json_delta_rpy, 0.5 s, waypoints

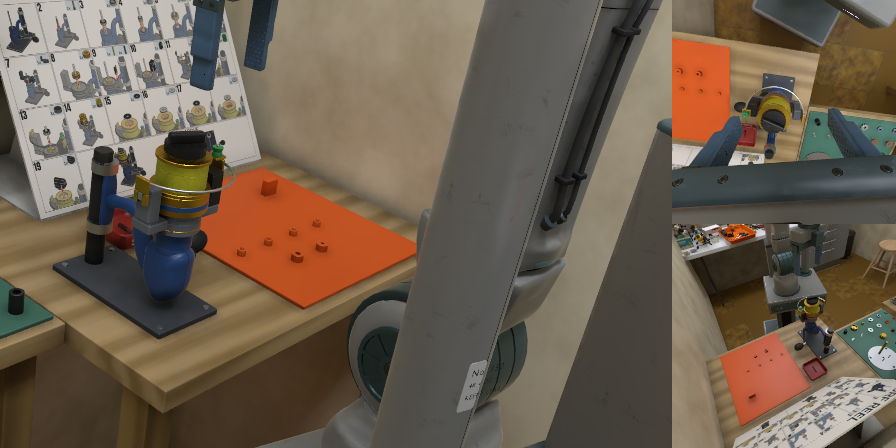R 370 36 306, 0 0 -100, -51 86 0, 90. Camera -370 493 564, 69 -59 -42, -56 -80 19

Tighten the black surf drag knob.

{"done": true}
